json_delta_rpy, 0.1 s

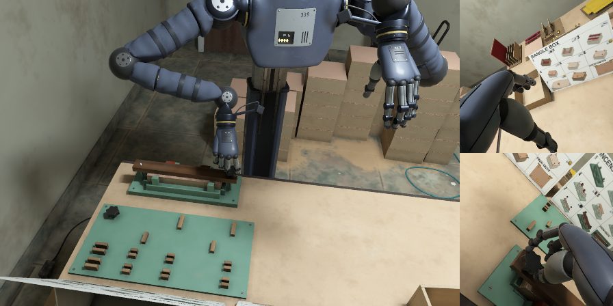R 358 -221 105, 2 0 -100, 100 -9 2, 9, tips -2 30 124, 32 64 125, 6 44 71, -10 40 64, -21 40 57. L 576 61 463, 0 0 -100, -100 0 0, 96, tips 15 12 123, 21 -106 124, 4 -106 125, -13 -107 122, -28 -104 102. Base. Camera 1207 -367 902, -75 13 -65, 14 99 3

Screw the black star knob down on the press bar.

{"right": {"grip": 0.00, "thumb": {"thumb_x": 2.5, "thumb_y": -0.2, "thumb_z": -0.8}, "index": {"index_x": -1.9, "index_y": 0.8, "index_z": -0.1}}}
